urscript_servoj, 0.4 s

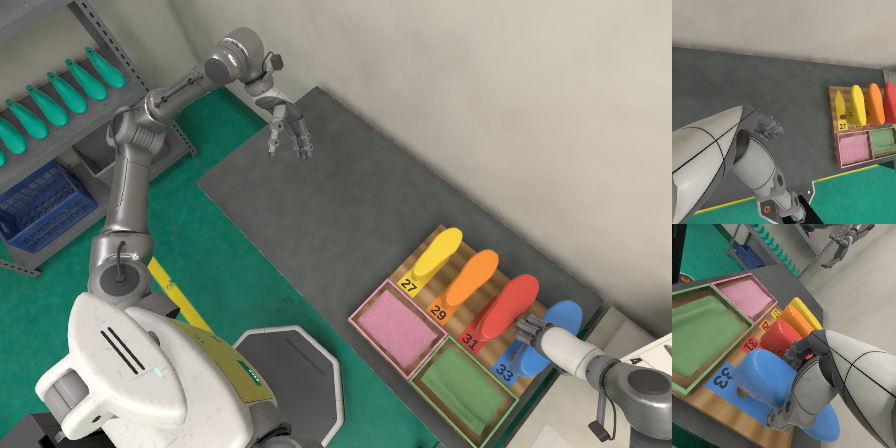R joints 96 93 -122 81 -22 62 67, 570 -485 124, 17 -2 -98, 10 100 0, 72, tips 11 7 134, 25 95 135, 7 95 135, -11 95 131. L joints 66 66 -29 104 120 -98 85, 551 200 285, -62 -62 -49, -65 5 75, 104, tips 9 10 133, 25 -112 135, 7 -113 136, -12 -113 131. Torso joints 605. Base. Camera 274 -237 978, 26 31 -91, 65 -76 -7
servoj([1.6819, 1.6242, -2.1358, 1.4163, -0.3863, 1.0784, 1.1760]) # right
rq_move(78) # right
set_thumb([0.011, 0.007, 0.134]) # right
set_index([0.025, 0.095, 0.135]) # right
set_middle([0.007, 0.095, 0.135]) # right
set_ring([-0.011, 0.095, 0.131]) # right
servoj([1.1588, 1.1487, -0.5112, 1.8179, 2.0937, -1.7038, 1.4891]) # left
rq_move(0) # left
set_thumb([0.009, 0.010, 0.133]) # left
set_index([0.025, -0.112, 0.135]) # left
set_middle([0.007, -0.113, 0.136]) # left
set_ring([-0.012, -0.113, 0.131]) # left
set_torso([0.605])
set_base([0.000, 0.000, 0.0000])

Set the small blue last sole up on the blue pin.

servoj([1.7292, 1.6407, -2.1189, 1.4061, -0.4188, 1.1302, 1.2272]) # right
rq_move(70) # right
set_thumb([0.011, 0.005, 0.134]) # right
set_index([0.025, 0.096, 0.136]) # right
set_middle([0.007, 0.096, 0.135]) # right
set_ring([-0.011, 0.097, 0.131]) # right
set_base([0.000, 0.000, 0.0001])
